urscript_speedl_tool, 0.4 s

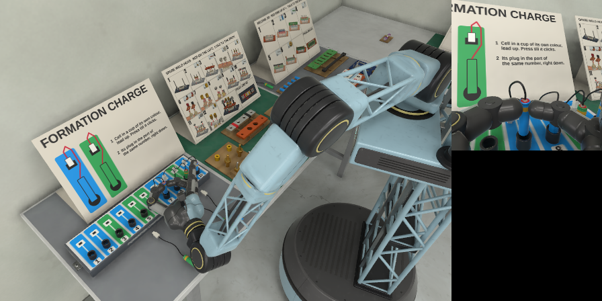R -182 816 678, -53 0 85, 85 0 53, 5, tips 0 -17 158, 30 106 172, 0 12 160, -30 101 174. Base. Camera 915, 0 70 71, 100 -1 0

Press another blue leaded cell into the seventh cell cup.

speedl(in_tool([-0.008, 0.004, -0.004, 0.00, 0.00, 0.00]), a=5)
rq_move(255)
set_thumb([0.000, 0.000, 0.000])
set_index([0.000, 0.000, 0.000])
set_middle([0.000, 0.000, 0.000])
set_ring([0.000, 0.000, 0.000])
set_base([0.000, 0.000, 0.000])
